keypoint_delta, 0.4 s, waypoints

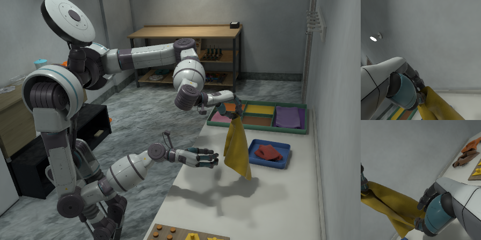R 86 828 1261, 90 17 39, 40 0 -92, 23, tips 22 38 151, 30 80 153, 6 84 154. L 192 646 1289, 48 85 22, -77 53 -35, 2, tips 21 -51 151, 32 -73 155, 6 -74 156. Base. Camera 1024, -3 45 89, 100 7 0

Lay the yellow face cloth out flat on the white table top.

R508504513497500508505500491t499493502i500505502m500500501 L500500500503498501496502498t504476490i497522491m500513494 B500500500
